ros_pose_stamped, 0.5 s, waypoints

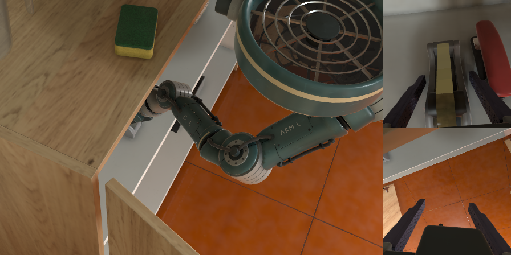R 262 -24 250, -3 7 -100, -43 -90 -5, 80. L 510 215 22, 71 0 -70, 0 -100 0, 80. Camera 135 840 1056, 14 -54 -83, -91 -40 11
right_pose: {position: {x: 0.2616, y: -0.0240, z: 0.2496}, orientation: {x: -0.975, y: 0.220, z: 0.021, w: 0.032}}
right_gripper: {position: 0.0800}
left_pose: {position: {x: 0.5097, y: 0.2148, z: 0.0224}, orientation: {x: -0.923, y: 0.001, z: -0.384, w: 0.001}}
left_gripper: {position: 0.0800}

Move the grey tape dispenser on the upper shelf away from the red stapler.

right_pose: {position: {x: 0.2616, y: -0.0239, z: 0.2496}, orientation: {x: -0.975, y: 0.220, z: 0.021, w: 0.032}}
left_pose: {position: {x: 0.5091, y: 0.2151, z: 0.0224}, orientation: {x: -0.923, y: 0.001, z: -0.384, w: 0.002}}
left_gripper: {position: 0.0180}
